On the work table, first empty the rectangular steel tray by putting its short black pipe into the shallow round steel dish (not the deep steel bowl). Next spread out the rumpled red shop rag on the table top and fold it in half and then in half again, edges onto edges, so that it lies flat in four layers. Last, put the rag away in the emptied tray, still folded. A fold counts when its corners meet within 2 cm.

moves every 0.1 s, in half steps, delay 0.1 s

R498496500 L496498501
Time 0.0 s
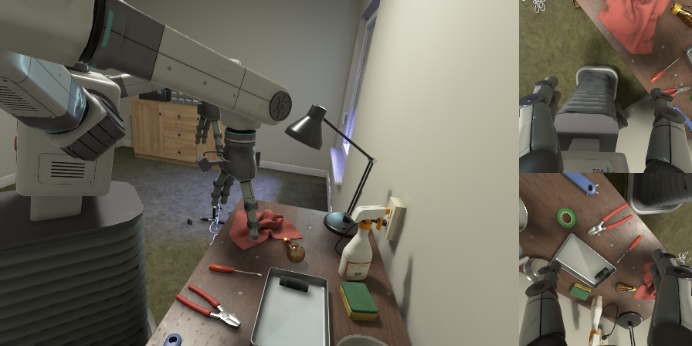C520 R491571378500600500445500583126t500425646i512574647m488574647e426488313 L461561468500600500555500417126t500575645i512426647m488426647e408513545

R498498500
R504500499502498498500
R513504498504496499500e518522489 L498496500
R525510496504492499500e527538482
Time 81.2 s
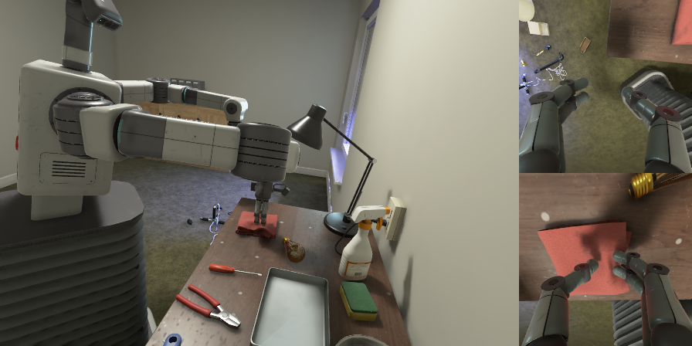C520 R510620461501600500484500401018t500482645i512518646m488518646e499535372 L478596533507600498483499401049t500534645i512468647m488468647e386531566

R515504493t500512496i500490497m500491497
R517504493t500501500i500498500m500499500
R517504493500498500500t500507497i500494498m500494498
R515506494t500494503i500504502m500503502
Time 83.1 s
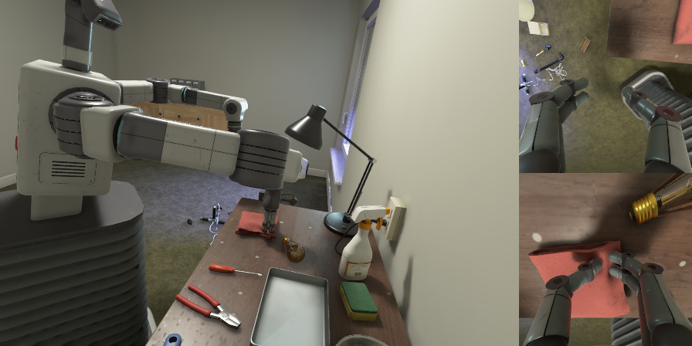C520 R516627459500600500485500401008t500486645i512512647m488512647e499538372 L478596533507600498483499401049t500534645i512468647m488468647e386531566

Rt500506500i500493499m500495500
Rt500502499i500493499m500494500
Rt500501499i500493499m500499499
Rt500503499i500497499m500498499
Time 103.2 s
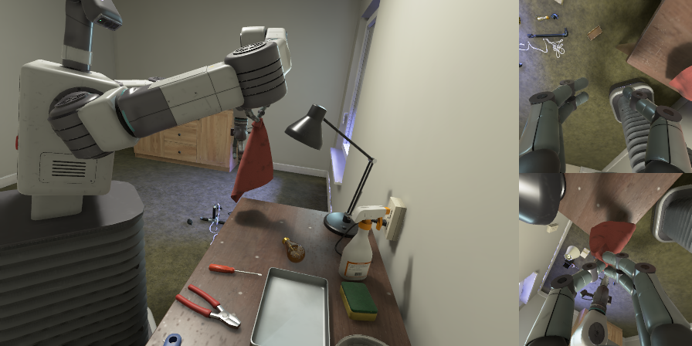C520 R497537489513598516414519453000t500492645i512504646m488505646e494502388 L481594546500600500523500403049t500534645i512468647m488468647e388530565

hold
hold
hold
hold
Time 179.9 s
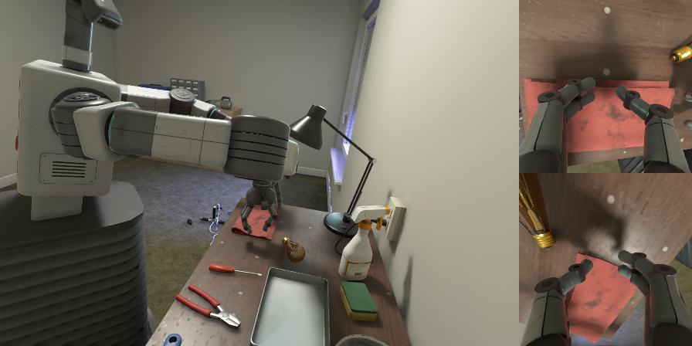C520 R507621450500600499401500485035t500473645i512526647m488526647e497530361 L523621486529594480476486404029t500524646i512478647m488477646e421539529

R522518528500550500500e510512538 L513510474492500488500
R520516524500542502500 L512508480493500491500
R515516517502528502500 L506508487
R510510510 L501506494
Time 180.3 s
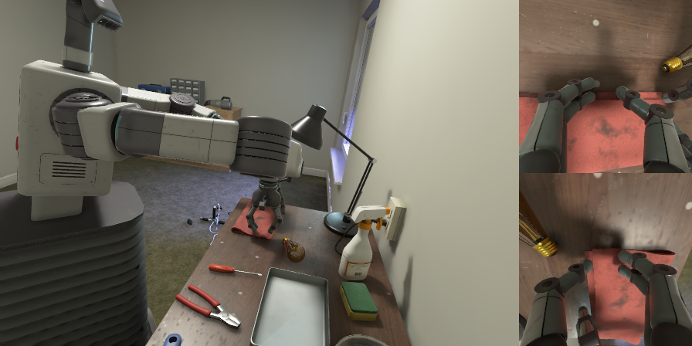C520 R512626456498600500402499520035t500473645i512526647m488526647e499532369 L527624481535590475475483405029t500524646i512478647m488477646e421543527

R504506503 L496504497500500498500
L496500501
R498498500500500500500
hold
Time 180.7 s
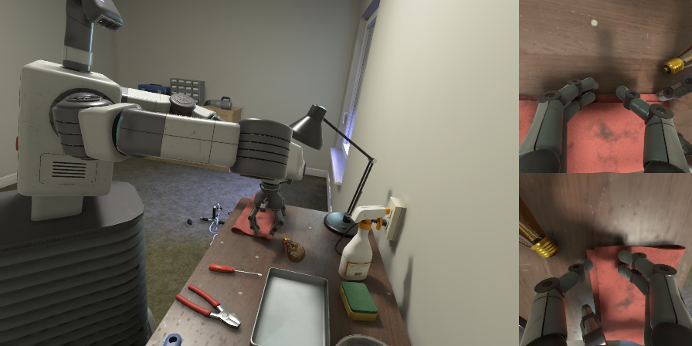C520 R513627456498600500402498521035t500473645i512526647m488526647e499533370 L527625481536590475475484405029t500524646i512478647m488477646e421543527

hold
R498498502 L496502499
R496502501500500502500 L496508499
R496506501 L496512499
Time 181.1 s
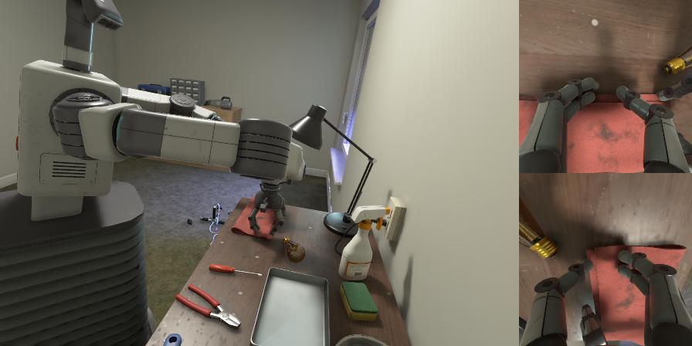C520 R513627456498600500402498521035t500473645i512526647m488526647e499533370 L527625481536590475475484405029t500524646i512478647m488477646e421544527

R498506500502500502500 L498510502
hold
L496500499
hold
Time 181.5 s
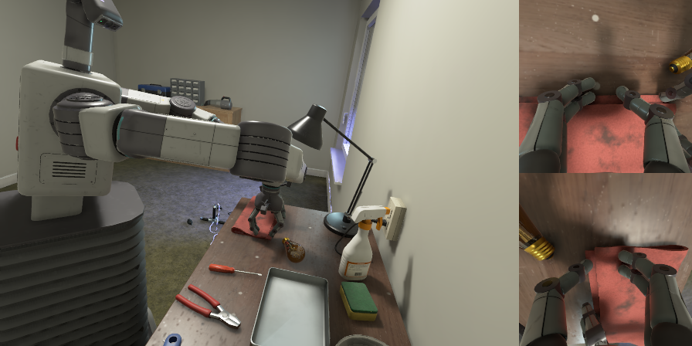C520 R512629456496600501402496521036t500473645i512526647m488526647e499534370 L527628481536590475475484405029t500524646i512478647m488477646e421545526

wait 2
R494496501t500503500i500497500m500497500
R492496501t500505500i500495500m500495500
R491496503498500498500i500495500m500495500 Lm500499501
R491494503499500496500t500505500i500495500m500495500
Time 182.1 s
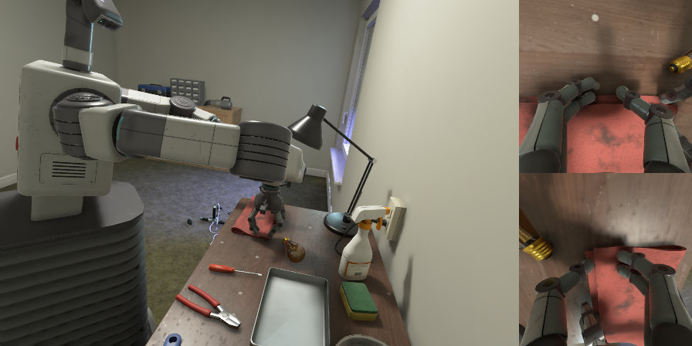C520 R512629456496600501402496521031t500475645i512524647m488524647e499534370 L527628481536590475475484405029t500524646i512478647m488477646e421546526

R489494502497500491500t500505500i500495500m500495500
R492494501497500491500t500505500i500495500m500495500
R489494502497500491500t500505500i500495500m500495500
R491496503499500492500t500505500i500495500m500495500
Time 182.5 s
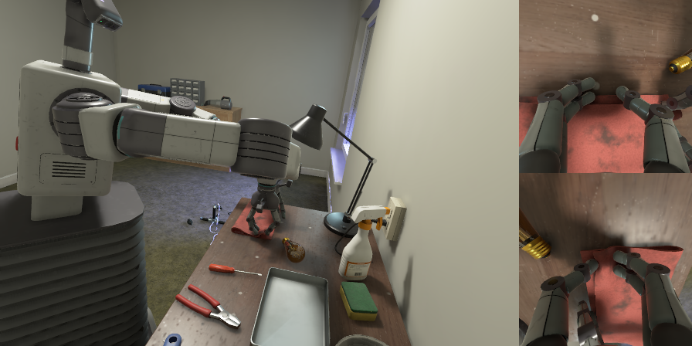C520 R510628457501600499402502521018t500482645i512517647m488517647e499532371 L527628481536590475475484405029t500524646i512478647m488477647e421545526

R489496502t500505500i500495500m500495500
R489496502498500498500t500505500i500495500m500495500 Lm500499500
R490496500498500498500t500505500i500495500m500495500
R491498503t500505500i500495500m500495500
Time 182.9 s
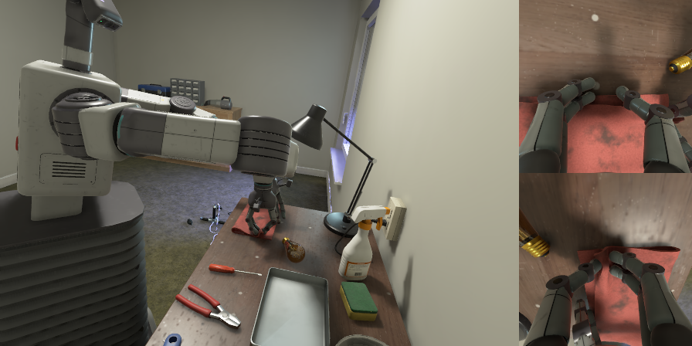C520 R509628457505600499402505521008t500487645i512512647m488512647e499532372 L527628481536590475475484405029t500524646i512478647m488477647e421545526

R492498501t500505500i500495500m500494500
Rt500506500i500494500m500493500
R494496501t500502499i500494499m500492499
Ri500492499m500491498
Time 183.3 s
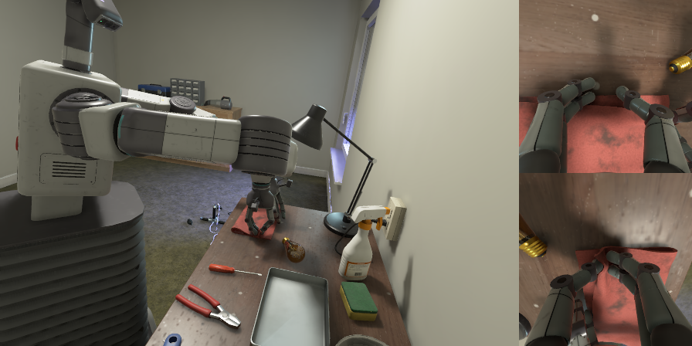C520 R508628457505600498402505521002t500490647i512509648m488510648e499532372 L527628481536590475475484405029t500524646i512478647m488477647e421545526

Ri500492499m500491498
R498498500t500510496i500494497m500492496
Rt500521490i500486492m500484492
Rt500531483i500479487m500477486
Rt500532481i500476486m500474485
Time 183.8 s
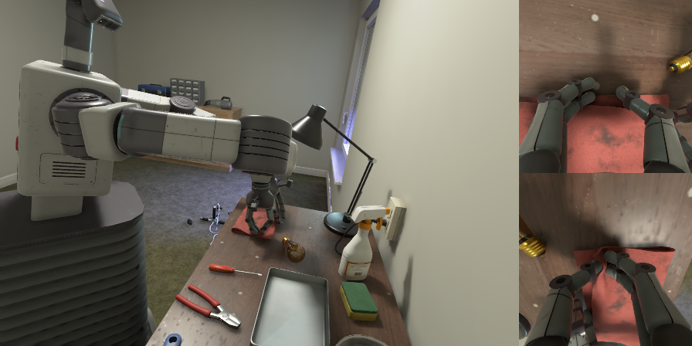C520 R508628457505600498402505521000t500491646i512506647m488506648e500532372 L527628481536590475475484405029t500524646i512478647m488477647e421546526

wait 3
R498496502 L498498502
R500488502500500502500 L498500502
R500480502501500504500
R502472502501500506500 Lm500498501
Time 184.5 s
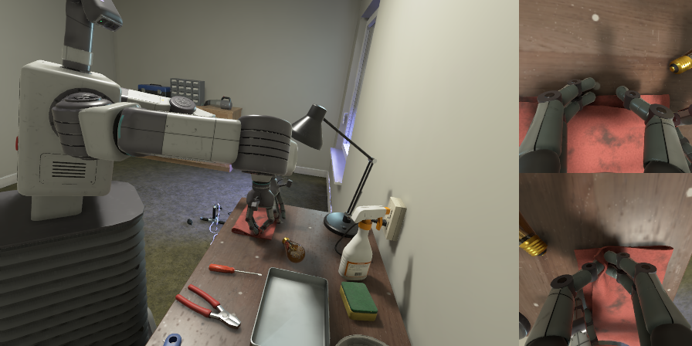C520 R508627457504600498402504521000t500491646i512506647m488506648e500531372 L527628481536590475475484405029t500524646i512478647m488478646e421546526

R504470503501500506500
R510478502501500504500
R513492498
R511500498 Lm500497501
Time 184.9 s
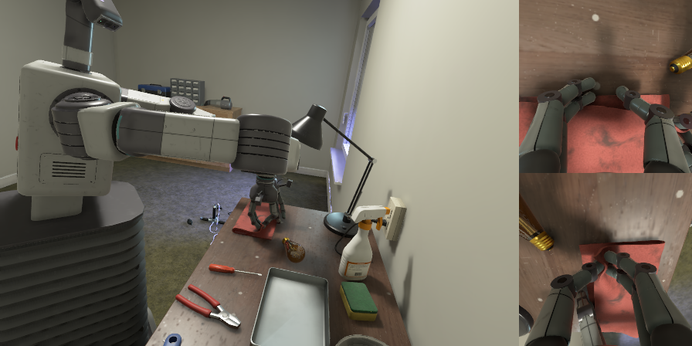C520 R509623458501600499402501521000t500491646i512506647m488506648e499531370 L527628481536590475475484405029t500524646i512478647m488478646e421546526

R506500499
hold
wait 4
Rt500529482i500478487m500476486 L496496499m500496501
R498498500t500515491i500491494m500490493 L496492499
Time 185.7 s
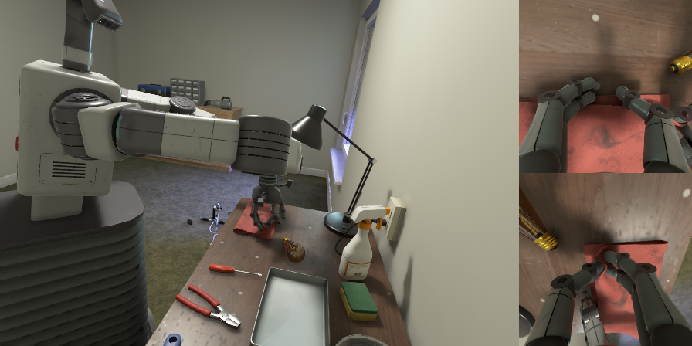C520 R511623457500600499402501521000t500491646i512506647m488506648e499531370 L527628481536590475475484405029t500524646i512478647m488478646e421546526

Rt500492498i500512499m500511498 L496484501
Rt500478500i500521500m500523499 L496476501m500498501
Rt500475501i500525500m500524499 L495472505500500500500m500501500
Rt500482501i500517500m500518500 L494472513502498502500
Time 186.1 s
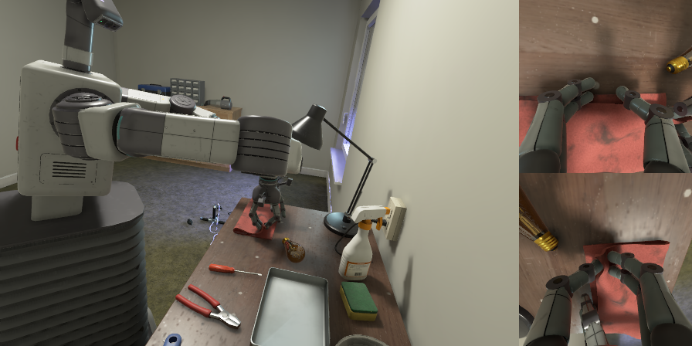C520 R511623457500600499402500521023t500479645i512519647m488520647e499531370 L527625481536590475475484405031t500524646i512478647m488474647e421543528

R498496500t500494500i500508500m500507500 L488476524505498505500m500503499
Ri500502500 L482480533509500508500
R500496500m500499500 L478480543511500508500
R500496500m500499500 L478482545512498510500
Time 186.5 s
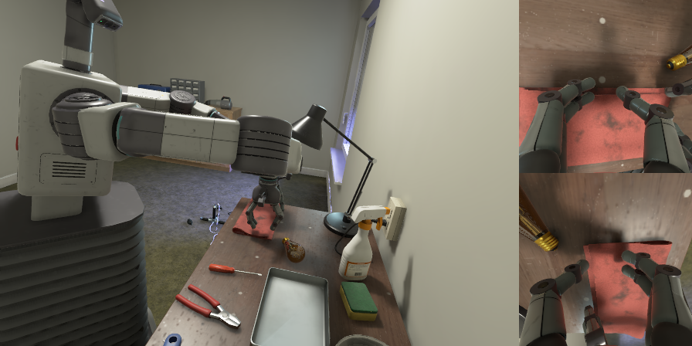C520 R511623457500600499402501521046t500468645i512531646m488531646e499531370 L524621487533592480476487404030t500524646i512478647m488477647e420539530

R500494500 L480482547512498510500
R500490498 L480486543510500512500
R500486498 L480488545510500514500
R498482500 L482490544509500516500
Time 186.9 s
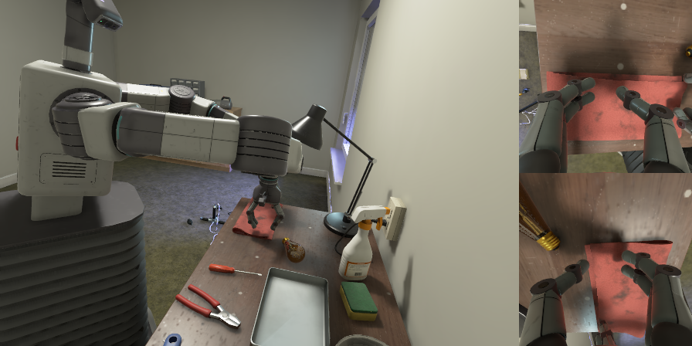C520 R512623457500600499402501521046t500468645i512531646m488531646e499531370 L521618495527595487478493403029t500524646i512478647m488477647e419535532

R494482497500496500500 L483492542509500516500
R491482492500488500500 L485492538510500514500
R479482482500474500500 L485494538508500514500
R468482472500460500500e494490475 L488494534506500513500
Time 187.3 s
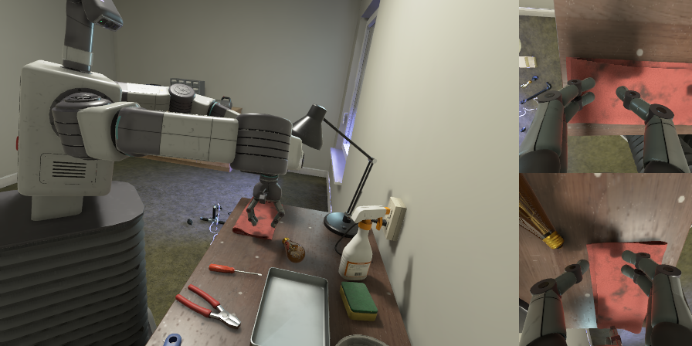C520 R511619456500600500401500515046t500468645i512531646m488531646e499530367 L518617505515599494478497402029t500524646i512478647m488477647e420534531

R457482464500448500500e491488468 L488496536506500515500
R454482462500442500500 L490496535507500515500
R455482464500442500500 L491498531506500513500
R461484465498440500500 L492498525505500509500
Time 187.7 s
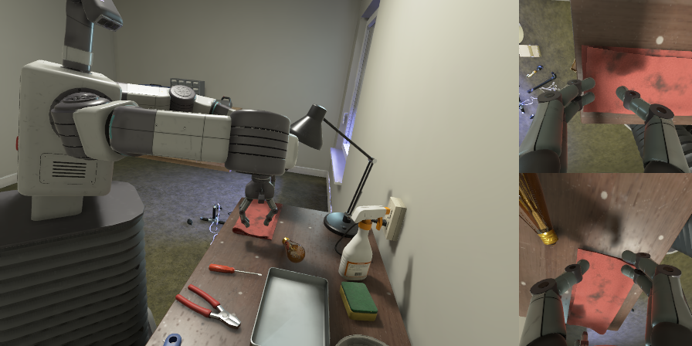C520 R504616450501600500401501483046t500468645i512531646m488531646e497528360 L516617512505600498479499402029t500524646i512478647m488477647e421536527

R471486469498440500500 L493496519503500505500
R478488472500440500500 L494496511501500504500
R482488473500440502500
R486488473500442502500e490496476
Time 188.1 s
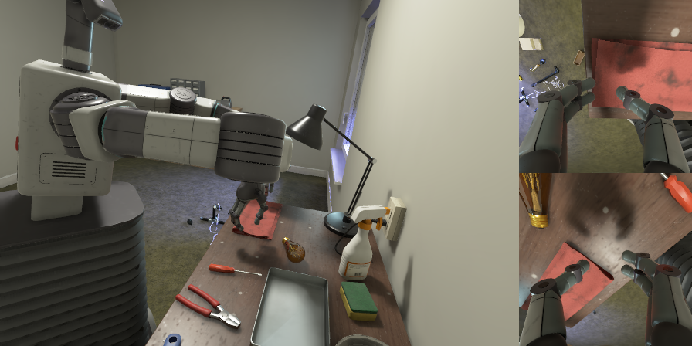C520 R498614443501600500418501443046t500468645i512531646m488531646e494528353 L515617516500600500479500402029t500524646i512478647m488477647e423538524

R486488475500442500500
R486488475498440498500
R486490477498444500500
R490490478500448500500
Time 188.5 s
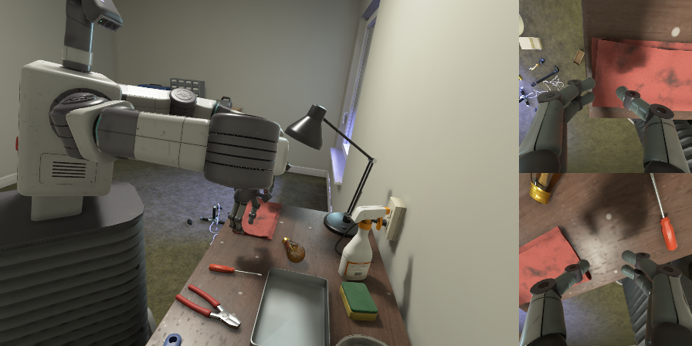C520 R495612437501600500454500411046t500468645i512531646m488531646e491528346 L515617516500600500479499402029t500524646i512478647m488477647e423538524

R491492482500460500500
R492492488500472500500
R495494495500486500500
hold
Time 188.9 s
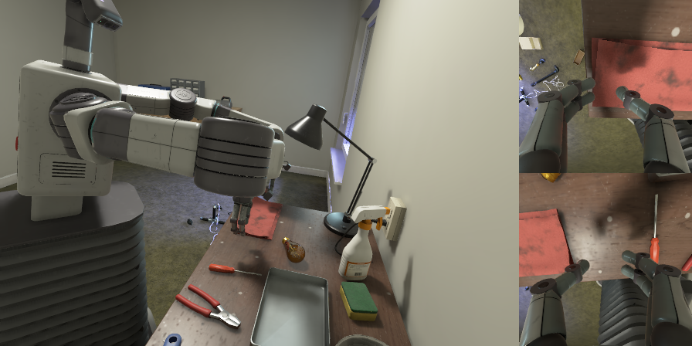C520 R494611433500600500478501402046t500468645i512531646m488531646e489528342 L515617516500600500479500402029t500524646i512478647m488477647e423538524

R498498500
hold
L494498499
L496506499
L498516502
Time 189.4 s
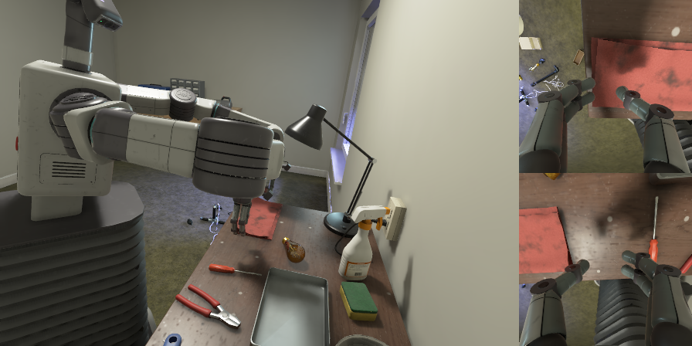C520 R494611433500600500478501402046t500468645i512531646m488531646e489528342 L515617516500600500479499402029t500524646i512478647m488477647e423538524

L500532502
L502540502
L498540502
L496532499
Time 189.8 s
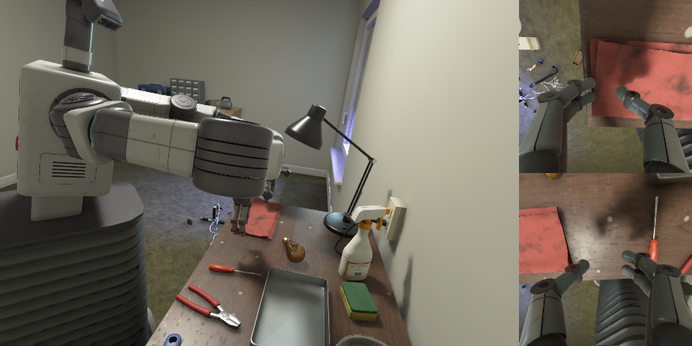C520 R494611433500600500478500402046t500468645i512531646m488531646e489528342 L516625516499600499479499402029t500524646i512478647m488477647e424544520

L496520501
L494512499
hold
L494502499
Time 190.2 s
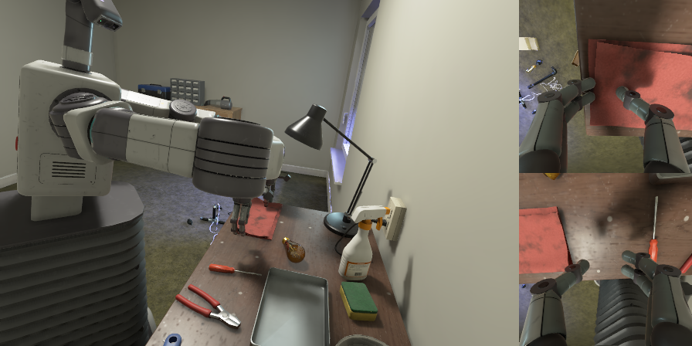C520 R494611433500600500478501402046t500468645i512531646m488531646e489528342 L516629516500600499479499402029t500524645i512478647m488477646e424548517

Li500499500
hold
Lt500498500i500503500m500502500
Lt500496500i500505500m500505500
hold
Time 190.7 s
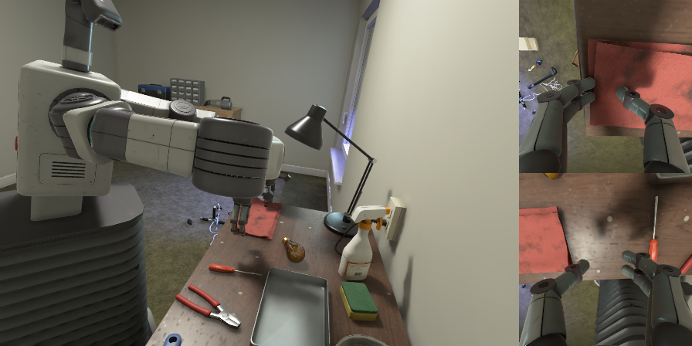C520 R494611433500600500478501402046t500468645i512531646m488531646e489528342 L516629516500600499478499402028t500523645i512478646m488478646e424548516

Lt500496500i500505500m500504500
Lt500496500i500505500m500505500
Lt500496500i500505500
Lt500495500i500505500m500504500
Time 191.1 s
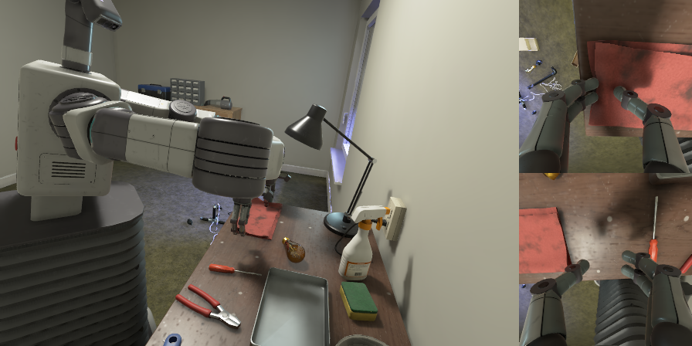C520 R494611433500600500478501402046t500468645i512531646m488531646e489528342 L516629516500600499478499402019t500520645i512484647m488483646e424548516

Li500505500m500505500
Lt500495500i500505500
Lt500495500i500505500m500504500
Lt500499500i500505500m500505500
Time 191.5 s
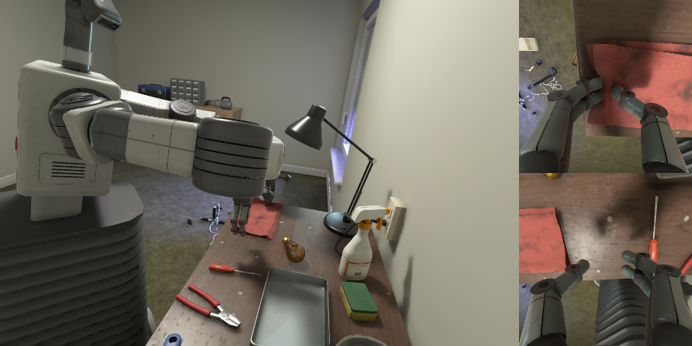C520 R494611433500600500478501402046t500468645i512531646m488531646e489528342 L516629516500600499478499402011t500517646i512488647m488488646e424548516

Li500506500
Li500506500m500505500
Li500507499m500506500
Lt500499500i500508499
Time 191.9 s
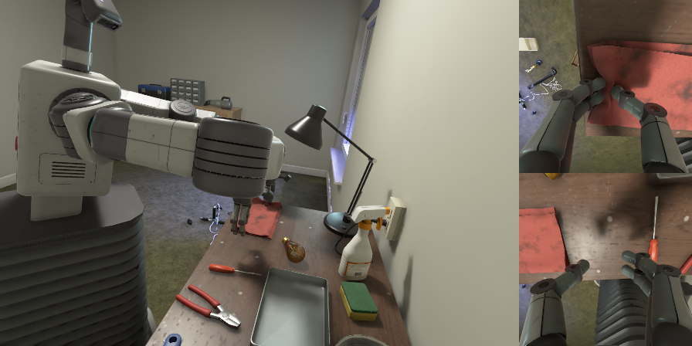C520 R494611433500600500478501402046t500468645i512531646m488531646e489528342 L517629516500600499478499402008t500517646i512492648m488491647e424548516

L492502501m500506500
Li500504498m500505499
Lt500487495i500511494m500511495
Lt500476489i500519490m500518490
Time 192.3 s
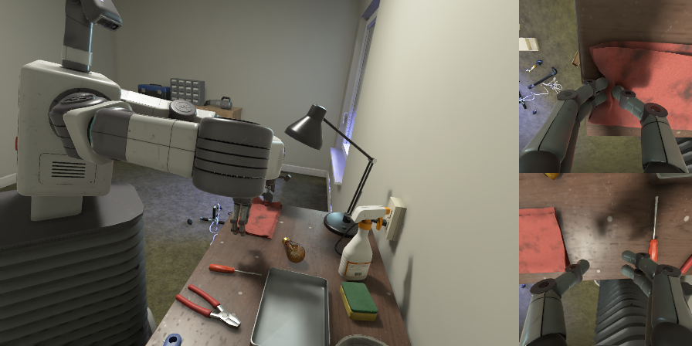C520 R494611433500600500478501402046t500468645i512531646m488531646e489528342 L517629516500600499479499402004t500517646i512496647m488495647e424548516

Lt500469483i500525486m500523486
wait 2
Li500522487
L492496499
L492488497500500498500
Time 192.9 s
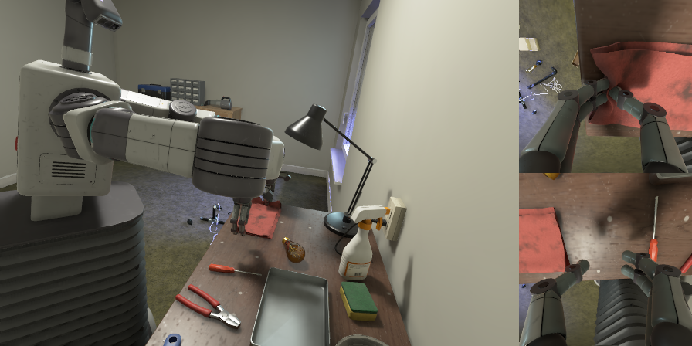C520 R494611433500600500478501402046t500468645i512531646m488531646e489528342 L516629516500600499479499402000t500514645i512498647m488497646e424548516

L491474492
L490456486501500496500m500521488
L489444480499500496500
L488440476499500494500
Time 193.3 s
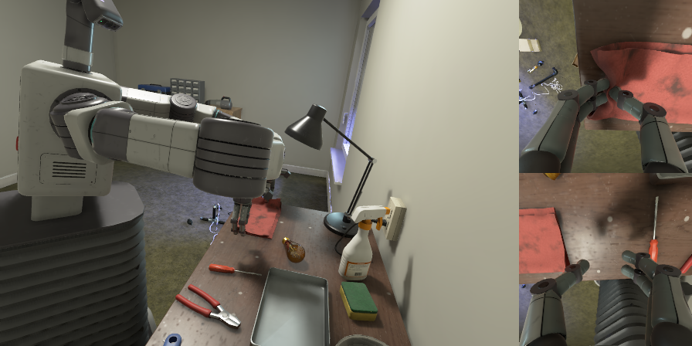C520 R494611433500600500478501402046t500468645i512531646m488531646e489528342 L516623514502600500478500402000t500514645i512498647m488497646e423543522

L485444467499500494500e492450521
L484448453497500493500
L483456444497500493500
L482462438497500493500
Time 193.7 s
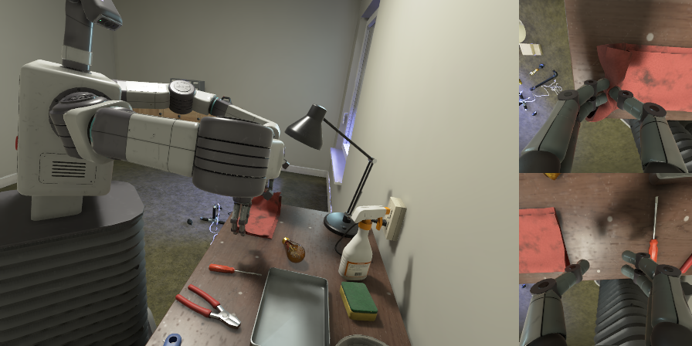C520 R494611433500600500478501402046t500468645i512531646m488531646e489528342 L513612504507600499478500402000t500514645i512498647m488497646e421529529

L485470447499500494500
L486478463499500496500
L491486480
L495492493
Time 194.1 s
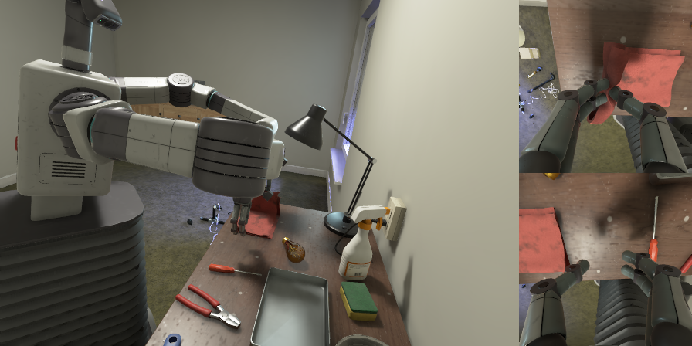C520 R494611433500600500478501402046t500468645i512531646m488531646e489528342 L511607496511599498478500402000t500514645i512498647m488497646e420524530

L496496497498500500500
hold
hold
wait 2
L494500489500500498500
